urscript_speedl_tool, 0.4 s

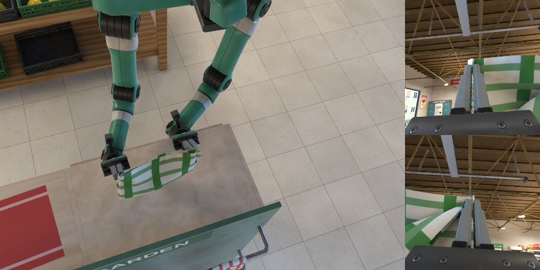R -152 1049 393, 22 -80 -56, -93 0 -37, 3. L 60 1047 474, 22 -74 -64, -94 0 -33, 3. Base. Camera 2488, 7 89 45, 100 -8 0

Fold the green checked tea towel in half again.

speedl(in_tool([0.028, -0.003, -0.061, 0.00, -0.24, 0.00]), a=5) # right
rq_move(255) # right
speedl(in_tool([0.020, 0.000, -0.065, 0.01, -0.24, -0.01]), a=5) # left
rq_move(255) # left
set_base([0.000, 0.000, 0.000])
